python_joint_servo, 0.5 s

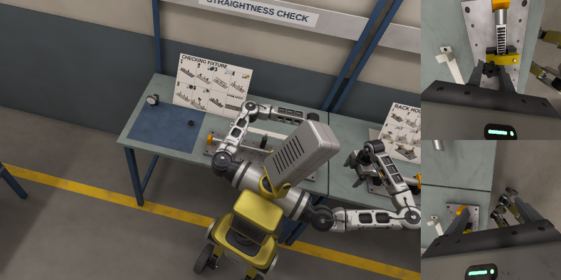R joints 129 64 -108 113 -68 100 -79, 370 -282 200, 0 0 -100, -80 -60 0, 100. L joints 100 9 -90 82 -81 93 163, 444 -20 122, 0 0 -100, -100 1 0, 32. Torso joints 371. Base. Camera -634 -30 1348, 56 26 -79, 52 -85 8
right.servo_j([2.256, 1.116, -1.887, 1.972, -1.180, 1.739, -1.371])
right.gripper.move(0.100)
left.servo_j([1.741, 0.157, -1.575, 1.433, -1.406, 1.619, 2.837])
left.gripper.move(0.032)
torso.move(0.371)
base.move(0.000, 0.000, 0.000)

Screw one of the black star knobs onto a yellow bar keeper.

left.servo_j([1.731, 0.156, -1.583, 1.435, -1.415, 1.608, 2.842])
left.gripper.move(0.022)
